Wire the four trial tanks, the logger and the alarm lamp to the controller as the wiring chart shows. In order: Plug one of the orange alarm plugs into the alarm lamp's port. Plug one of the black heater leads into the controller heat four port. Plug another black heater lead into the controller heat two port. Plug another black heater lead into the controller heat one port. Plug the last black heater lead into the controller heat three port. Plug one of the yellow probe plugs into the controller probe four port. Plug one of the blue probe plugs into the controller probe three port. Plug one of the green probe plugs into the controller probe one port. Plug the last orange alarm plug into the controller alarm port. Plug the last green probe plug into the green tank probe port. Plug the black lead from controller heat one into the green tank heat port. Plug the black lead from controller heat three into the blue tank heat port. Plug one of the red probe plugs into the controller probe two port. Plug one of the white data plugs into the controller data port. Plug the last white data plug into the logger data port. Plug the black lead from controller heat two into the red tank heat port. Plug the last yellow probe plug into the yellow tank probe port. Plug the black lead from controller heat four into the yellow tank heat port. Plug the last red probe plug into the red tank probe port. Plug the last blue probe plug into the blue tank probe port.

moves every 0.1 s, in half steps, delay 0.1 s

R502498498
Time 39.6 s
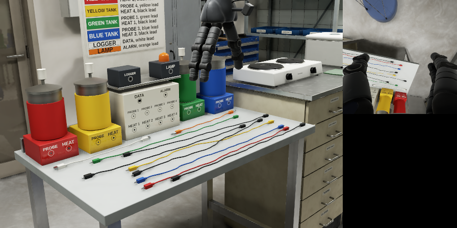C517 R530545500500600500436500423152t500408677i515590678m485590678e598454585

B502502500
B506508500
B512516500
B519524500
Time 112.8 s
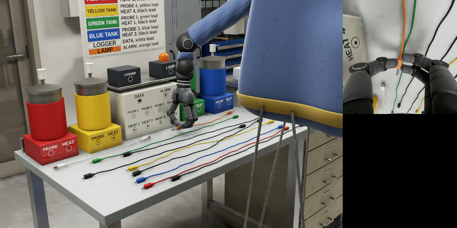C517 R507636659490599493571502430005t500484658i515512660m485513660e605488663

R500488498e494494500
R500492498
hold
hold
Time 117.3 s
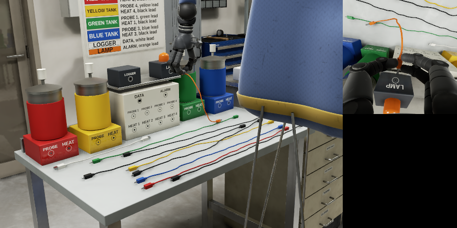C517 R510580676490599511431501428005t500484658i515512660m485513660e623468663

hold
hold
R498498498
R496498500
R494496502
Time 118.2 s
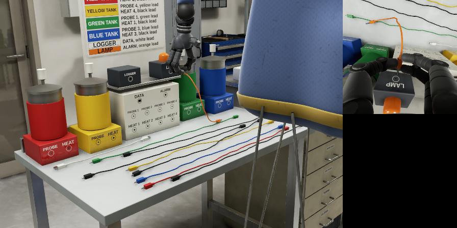C517 R509581678491599511431501428005t500484658i515512660m485513660e621468663

R494496506500500500500
R496498502
R498496502
R500496500500502500500
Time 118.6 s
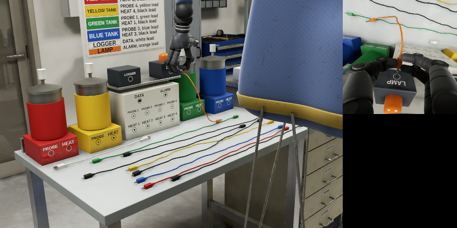C517 R508580680491599510431501428005t500484658i515512660m485513660e619468663

hold
hold
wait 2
R498496498
R496496500
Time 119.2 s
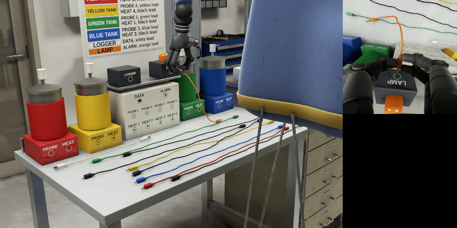C517 R508580680491599510430501428005t500484658i515512660m485513660e619468663

R496496500
R496496500
R496496500
R496496502
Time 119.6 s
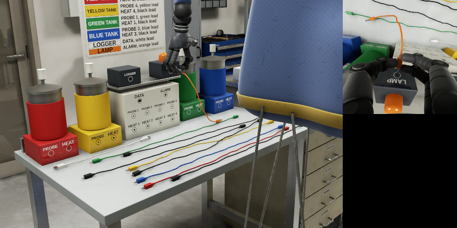C517 R506580681491599510430501428005t500484658i515512660m485513660e618468663

R496496502
R496496500
R496496500
R496496500
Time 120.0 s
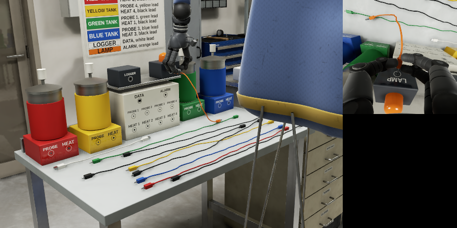C517 R506580682491599510430501428005t500484658i515512660m485513660e617468663

R496494500
hold
R498496498
hold
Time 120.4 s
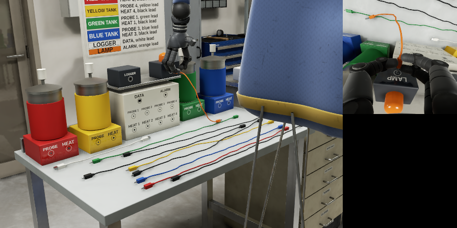C517 R505580683491599510430501428005t500484658i515511660m485513660e617468663

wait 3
R498496498
R496496500
R496496500
R494496502
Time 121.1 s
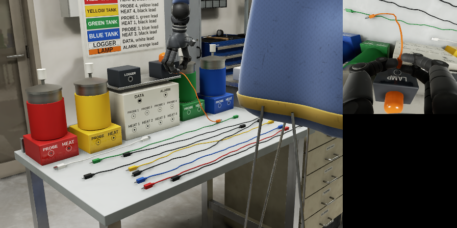C517 R505580683491599510430501428005t500484658i515512660m485513660e616468663

R494496502
R494496504
R494496504500498500500
R492496506e486498500
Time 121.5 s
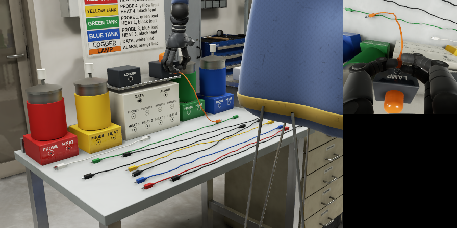C517 R504580684491599510430501428005t500484658i515512660m485513660e615468663

R492496506
R492496504
R494498504
R492496506
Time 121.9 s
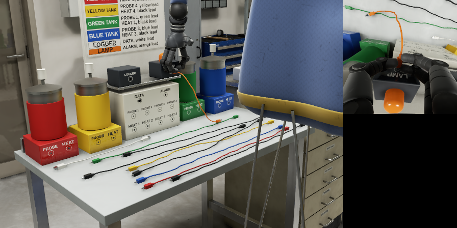C517 R503580685492599510431501428005t500484658i515512660m485513660e614467663

R492496506
hold
R496496502
R496496502
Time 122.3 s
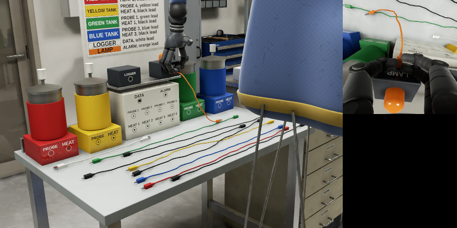C517 R502580686491599510431501428005t500484658i515512660m485513660e613467663

hold
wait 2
R500496498
R500496496
hold
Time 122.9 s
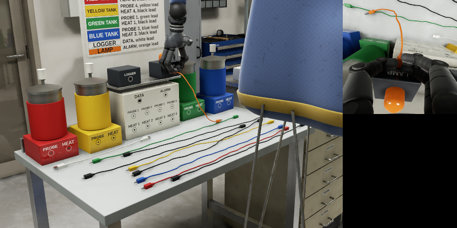C517 R502580687491599510431501428005t500484658i515512660m485513660e613467663

hold
Rt500506497i500496498m500495497
Rt500502499i500499499m500498499
Rt500499500i500501500m500501500
Rt500498500i500502500m500502500
Rt500496500i500504500m500504500
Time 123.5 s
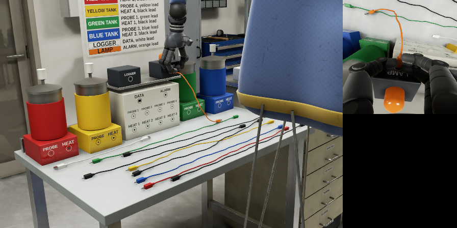C517 R502580687491599510431501428006t500484658i515512660m485513660e613467663

Rt500495500i500505500m500505500
Rt500497500
Rt500499500i500504500m500503500
hold
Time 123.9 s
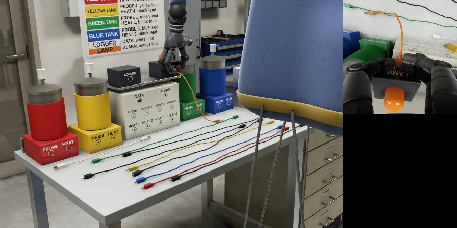C517 R502580687491599510431501428015t500479658i515517660m485518660e613467663

hold
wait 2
R502498496
R502498494
R504498494
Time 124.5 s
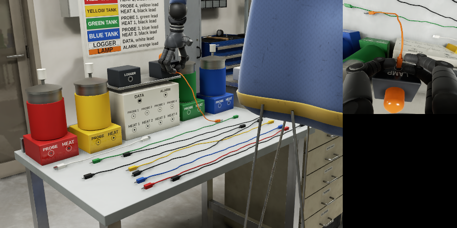C517 R502580686491599510431501428016t500480659i515519660m485519660e613467663

R504498494
R504498494
R504498494
R504498494
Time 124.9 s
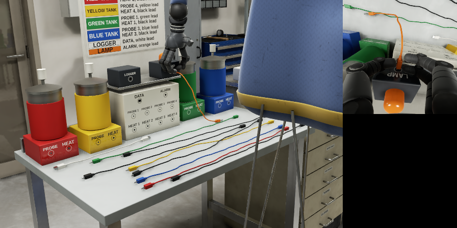C517 R503581686491599510431501428016t500480659i515519660m485519660e614467663

R504496494
R502496494
hold
hold
hold
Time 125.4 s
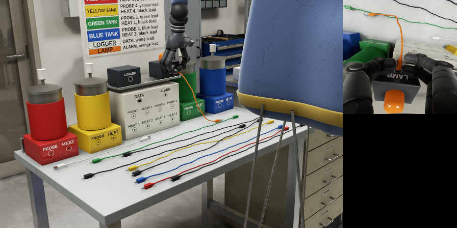C517 R503581685491599510431501428016t500480659i515519660m485519660e614468663

Rt500506500i500495500m500495500
hold
Ri500495500m500495500
Rt500499500i500495500m500495500
Ri500495500m500499500
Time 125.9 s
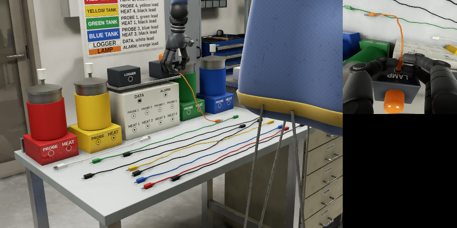C517 R503581685491599510431501428007t500484659i515514660m485514661e614468663

Ri500495500
Ri500495500
Rt500504498i500498498m500496498
Rt500505498i500498498m500495498
Rt500505498i500497498m500495498
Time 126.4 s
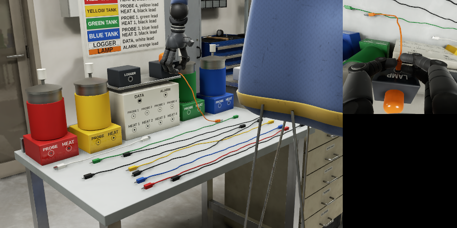C517 R503581685491599510431501428005t500483658i515510660m485512660e614468663

Rt500505498i500497498
Rt500506497i500496497m500495498
Rm500494498
Rt500507497i500495497
hold
R498496498t500508496i500494497m500493497
R498496500
R496498500t500509495i500493496m500492496
R494498502
R494498502
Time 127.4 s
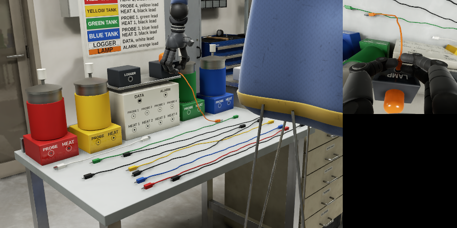C517 R503581685491599510431501428004t500484659i515510661m485512660e614468663

R494498504t500510494i500492495m500490496
R494498504
R494498504
Rt500512493i500490494m500489495
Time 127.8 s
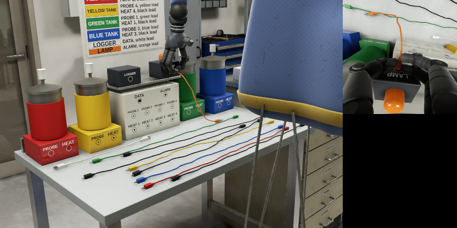C517 R502581686491599510431501428004t500484659i515510661m485512660e613468663

R496498502
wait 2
R498498500t500513492i500489493m500488494
R498498498t500510494i500491495m500490495
R500498496t500508495i500493496m500492496
Rt500507496i500494497m500493497
Rt500506497i500495497m500494498
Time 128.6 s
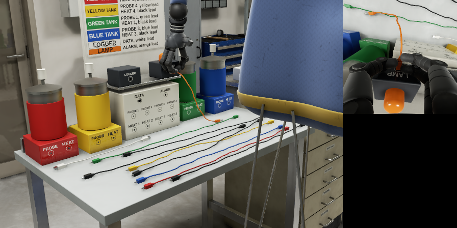C517 R502581686491599510431501428004t500484659i515510661m485512660e613468663

R500498496t500505497i500496497
R502498494m500495498
R504498492t500504498i500497498
R506498492
R506498492
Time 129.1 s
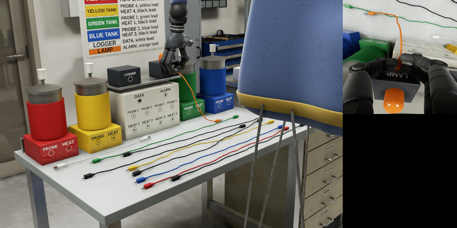C517 R502581686491599510431501428004t500484659i515510660m485512660e614468663

Rm500496499
hold
Rt500504498
hold
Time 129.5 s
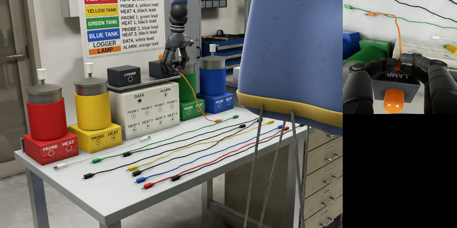C517 R503581685491599510431501428004t500484659i515509660m485512661e614468663

hold
Rt500503498i500499499m500497498
Rt500500499i500503500m500501499
Rt500496499i500509500m500506499
R502498494t500493500i500512500m500509500
Rm500509500
Rm500505500
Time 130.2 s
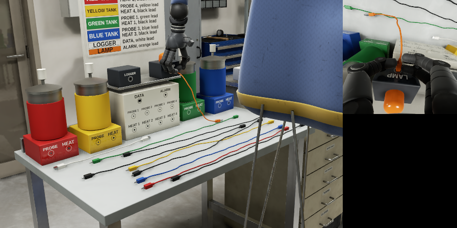C517 R503581685491599510431501428013t500481658i515516660m485517660e614468663

hold
hold
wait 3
R502490496
R504482496
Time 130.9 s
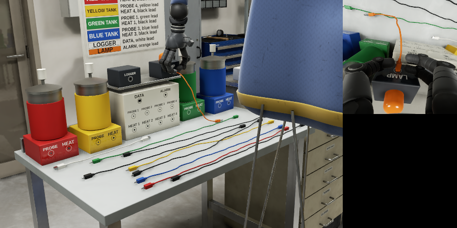C517 R503581685491599510431501428022t500477659i515522660m485522660e614468663

R506474494
R508470490e504484498
R512472486500502498500
R520478480500508498500e510478498
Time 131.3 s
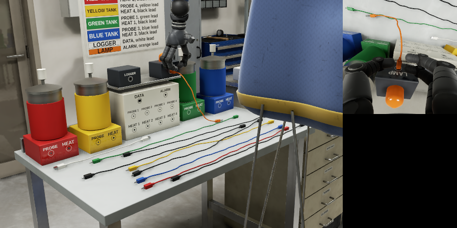C517 R504577684491599510431501428022t500477659i515522660m485522660e616465663

R535484471500516500500e526478497
R555488467500522500500
R579492462500526500500
R595494462500528500500e582508492
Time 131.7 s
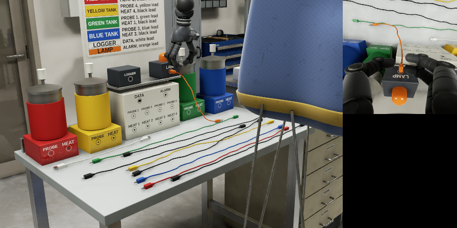C517 R512573679493599511424502436022t500477659i515522660m485522660e623461662

R603494466500526498500
R598494476500526498500
R584496488500528498500
R578500498500530498500
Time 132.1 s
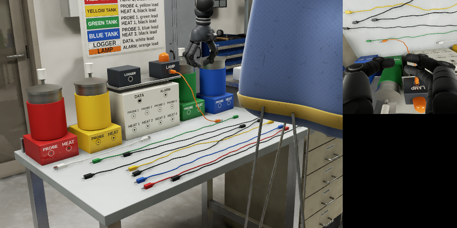C517 R533573673495599513412502452022t500477659i515522660m485522660e642463660

R574506507500530498500e560514487
R576516510500532498500
R578526510502532498500
R580536512502532500500
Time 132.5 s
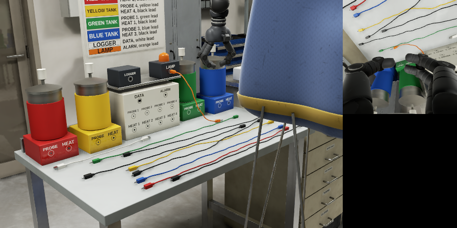C517 R550575675498599514404502474022t500477659i515522660m485522660e655467657

R580542516502532500500
R580548518502532498500e550522483
R576554520502532498500
R572556521502532500500
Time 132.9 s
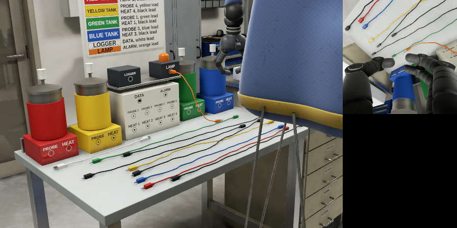C517 R568585679502599515400503498022t500477659i515522660m485522660e668472653

R572560521502534500500
R566558521502532500500
R558556517502530500500
R550554517502530500500
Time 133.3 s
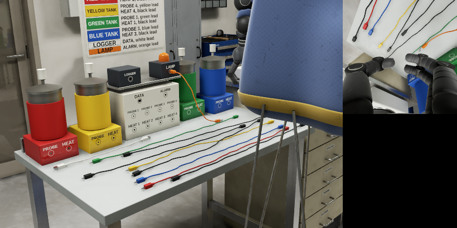C517 R583598684506599515403503522022t500477659i515522660m485522660e676477650

R542556517502532500500
R534556515502532500500
R526552511502526500500
R518550510502518500500
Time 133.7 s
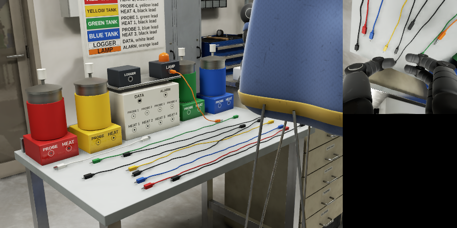C517 R592611688510599513411503545022t500477659i515522660m485522660e677481649

R516548508502512500500
R514548508502510502500
R512548508502510502500
R510548504500508500500
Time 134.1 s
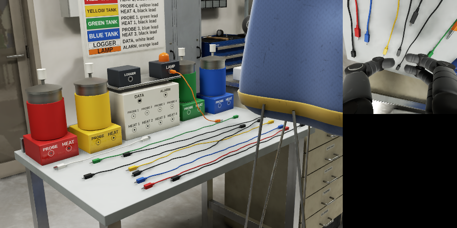C517 R596623691512598513416503555022t500477659i515522660m485522660e675483650

R506540502500506500500e478508510
R502532500502506502500
R500520500
R502514498502502500500
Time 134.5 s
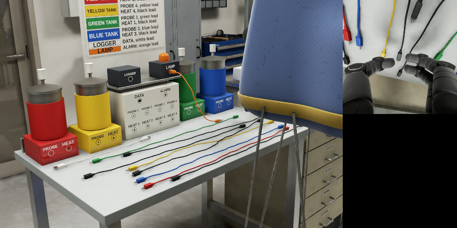C517 R598633692512598512419503559022t500477659i515522660m485522660e671485652

hold
hold
hold
hold
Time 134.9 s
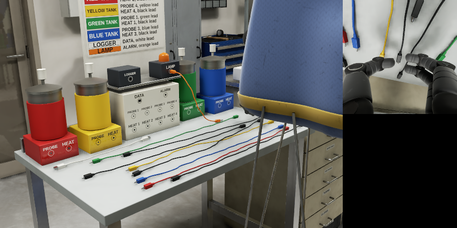C517 R598635692512598513420502560022t500477659i515522660m485522660e670486653

R500498498
R500502498
R500506498
R502510498
R502512498498502500500
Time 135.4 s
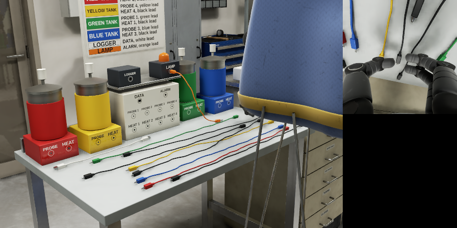C517 R598636692512598513420502560022t500477659i515522660m485522660e670486653

R502512498
R502512498500500502500
R502512498
R502512498
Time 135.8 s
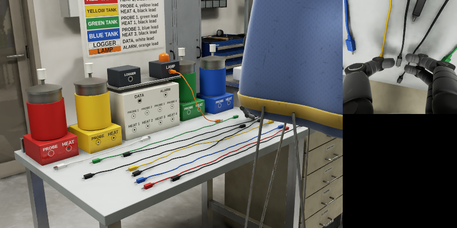C517 R598640692512599512420502560022t500477659i515522660m485522660e669487653

R500508498
R500504496
R500502496e496512500
R500500498
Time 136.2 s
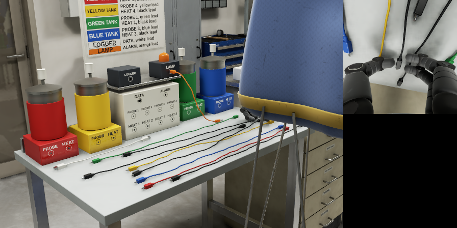C517 R598642692512599512420502560022t500477659i515522660m485522660e668488653

hold
R500498498
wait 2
Rt500506500i500495500m500495500
hold
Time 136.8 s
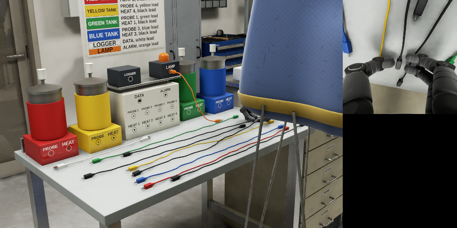C517 R598642692512599512420502560022t500477659i515522660m485522660e668489653

Ri500495500m500495500
Rt500504500i500495500m500495500
Ri500495500m500495500
Rt500503500i500495500m500495500
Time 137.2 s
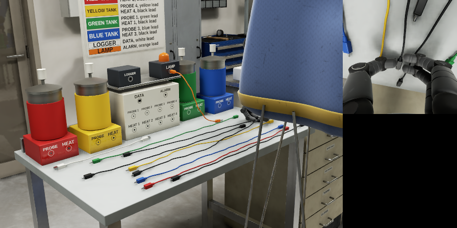C517 R598642692512599512420503560010t500483659i515516660m485516660e668489653

Rt500501500i500495500m500495500
Rt500498500i500495500m500501500
Rt500503498i500497498m500497498
hold
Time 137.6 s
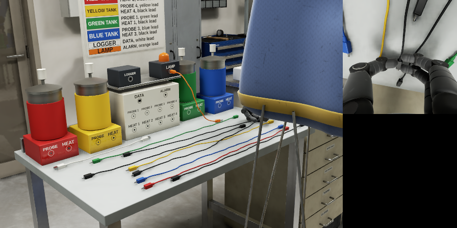C517 R598642692512599512420502560006t500484659i515512661m485513661e668489653

hold
hold
hold
R498494496
